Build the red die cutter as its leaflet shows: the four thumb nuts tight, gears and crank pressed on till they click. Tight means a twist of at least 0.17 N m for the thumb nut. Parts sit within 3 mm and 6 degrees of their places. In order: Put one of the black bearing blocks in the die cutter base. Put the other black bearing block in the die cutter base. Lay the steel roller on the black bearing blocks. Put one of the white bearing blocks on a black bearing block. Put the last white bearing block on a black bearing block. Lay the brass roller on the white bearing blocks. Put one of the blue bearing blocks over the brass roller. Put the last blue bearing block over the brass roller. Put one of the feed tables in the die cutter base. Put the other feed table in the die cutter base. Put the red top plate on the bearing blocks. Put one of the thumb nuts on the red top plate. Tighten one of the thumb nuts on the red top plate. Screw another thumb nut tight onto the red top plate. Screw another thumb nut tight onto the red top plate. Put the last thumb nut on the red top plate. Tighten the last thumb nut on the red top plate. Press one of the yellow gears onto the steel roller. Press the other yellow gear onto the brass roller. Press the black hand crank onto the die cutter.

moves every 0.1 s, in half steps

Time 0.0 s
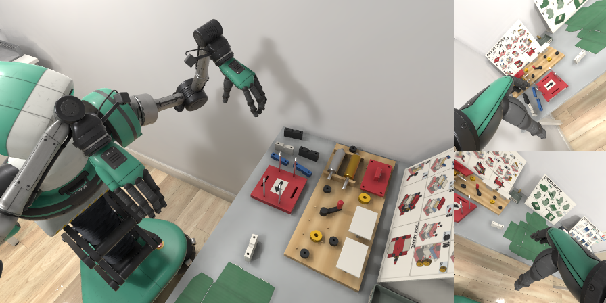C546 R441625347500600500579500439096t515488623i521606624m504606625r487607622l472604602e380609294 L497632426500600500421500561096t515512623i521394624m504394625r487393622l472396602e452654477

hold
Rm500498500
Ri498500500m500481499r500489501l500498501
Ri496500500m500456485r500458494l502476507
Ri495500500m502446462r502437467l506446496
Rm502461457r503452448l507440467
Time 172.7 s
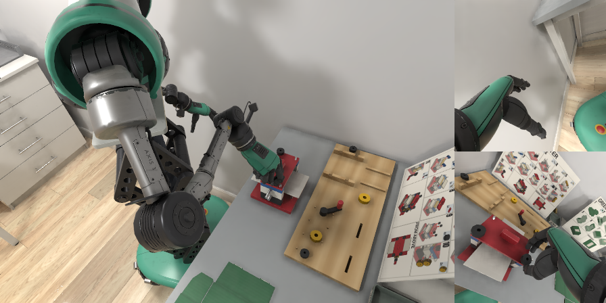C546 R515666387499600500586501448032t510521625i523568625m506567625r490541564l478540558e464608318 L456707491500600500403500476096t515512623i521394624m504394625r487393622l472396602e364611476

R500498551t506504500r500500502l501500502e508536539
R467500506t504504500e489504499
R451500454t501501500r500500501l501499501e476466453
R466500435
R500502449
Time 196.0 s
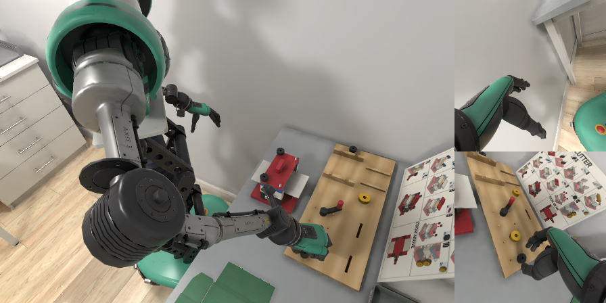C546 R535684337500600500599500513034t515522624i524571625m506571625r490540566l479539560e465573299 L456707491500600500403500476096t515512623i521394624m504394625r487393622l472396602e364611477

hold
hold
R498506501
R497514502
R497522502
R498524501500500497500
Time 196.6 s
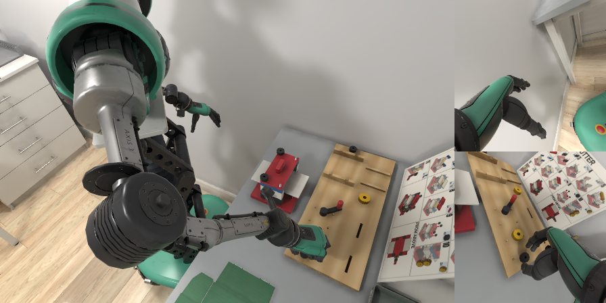C546 R535687338500600500599500513034t515522624i524571625m506571625r490540566l479539560e464576300 L456707491500600500403500476096t515512623i521394624m504394625r487393622l472396602e364611477

R500522500
R501518502500500500500
R501510502
hold
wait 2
Rt500504500i500496500m500495500
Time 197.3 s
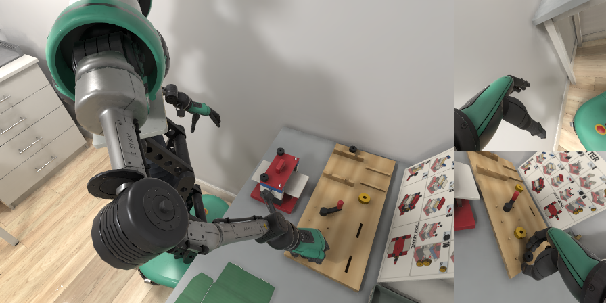C546 R535690338500600500599500513034t515522624i524571625m506571625r490540566l479539560e464580301 L456707491500600500403500476096t515512623i521394624m504394625r487393622l472396602e364611477

R502500499503500500500
R500500500500500500500t500504500m500495500
Rt500503500i500496500m500495500
Rt500503500m500495500
Rt500503500i500496500m500495500
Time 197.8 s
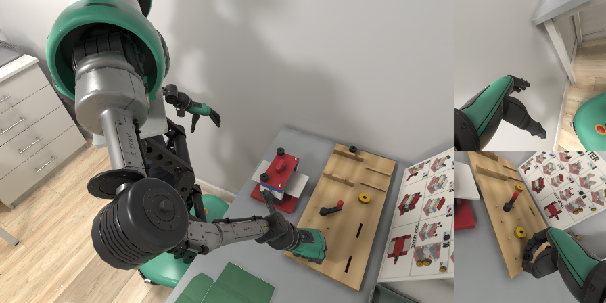C546 R535690338500600500599500513021t515527624i524565625m506563626r490540566l479539560e464580301 L456707491500600500403500476096t515512623i521394624m504394625r487393622l472396602e364611477

Rt500501500i500496500m500499500
R500498500t500499500i500496500
R500486500i500496500
R500468503t500502500i500501500m500498499
R496448514500496500500t501509498i499499499m500496498r500500499l500500499
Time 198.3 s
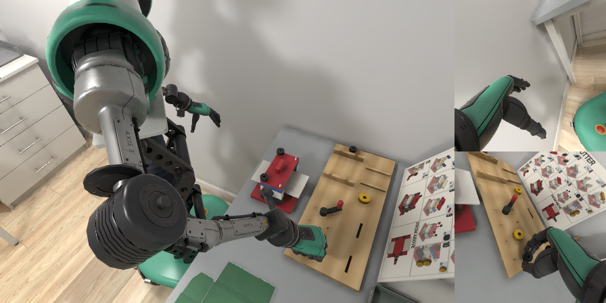C546 R535686338500600500599500513020t515527624i524562625m506562625r490540566l479539560e464577300 L456707491500600500403500476096t515512623i521394624m504394625r487393622l472396602e364611477

R492434529500492500500t501514497i499497499m500494498r500500497l500500497
R486426550500488500500t501513497i499494499
R479424570500482500500t501513496i499493498m499493497r500500497l501500497
R473430585500478500500r500500497
R472440591501478502500l501501498
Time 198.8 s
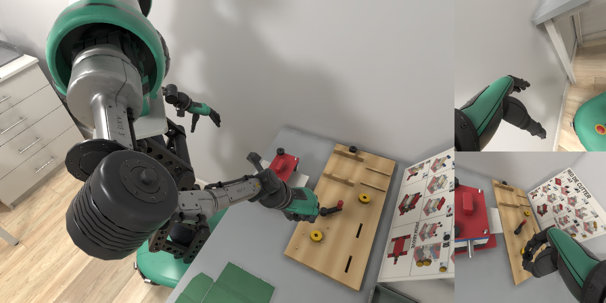C546 R530666356501600500596499528017t515530624i524561625m506561625r490540561l479540556e465564298 L456707491500600500403500476096t515512623i521394624m504394625r487393622l472396602e364611477

R474450592501478502500r500500497l500500498
R474460589501478502500
R475474578501480502500t500508499i499496499m500496499r500501497l500500498
R480488565500482500500l500501498
R484502548500488500500t500508498
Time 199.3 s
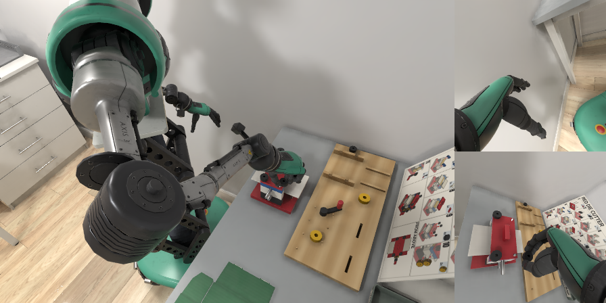C546 R524659377500600500589500545017t515529624i523562625m506561625r490541557l478540552e466570299 L456707491500600500403500476096t515512623i521394624m504394625r487393622l472396602e364611477

R489514534501492502500r500501499l500501499
R495522519
R498522507
R500514500r499501499l500501499
hold
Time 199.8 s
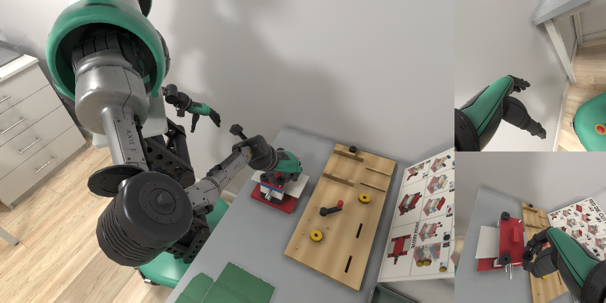C546 R523664380500600500588500547017t515529624i523562625m506561625r490542556l478542551e466577300 L456707491500600500403500476096t515512623i521394624m504394625r487393622l472396602e364611477

hold
hold
R500500500500500497500
R499502498499500496500
R497510500
R497514500t499508498r500501500
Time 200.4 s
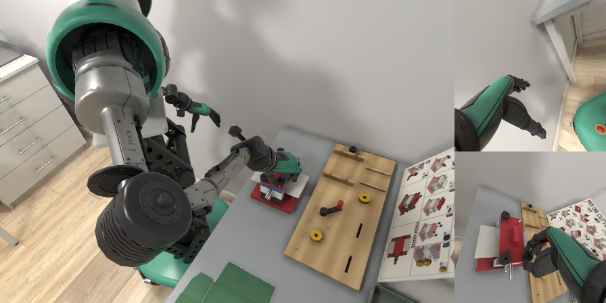C546 R523665380502600500588499547017t515529624i523562625m506561625r490542556l478542551e466578300 L456707491500600500403500476096t515512623i521394624m504394625r487393622l472396602e364611477

R500510500
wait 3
Rt500504499i500498499m500498499
Rt500499500i500499500m500499500
Ri500501500m500501500
Rt500499500i500502500m500502500
Rt500498500i500503500m500503500
Rt500497500i500503500m500503500
